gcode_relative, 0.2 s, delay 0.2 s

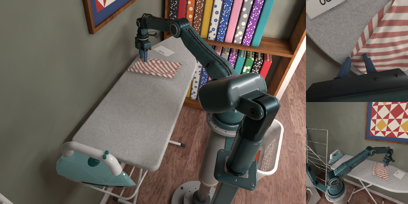R 531 -372 894, 0 0 -100, -79 61 0, 37. Camera 81 728 1599, 25 -70 -67, -94 -33 0

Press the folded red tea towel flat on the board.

G91 G1 X0.0 Y0.2 Z8.0 A0.0 B0.0 C0.0 S37.5
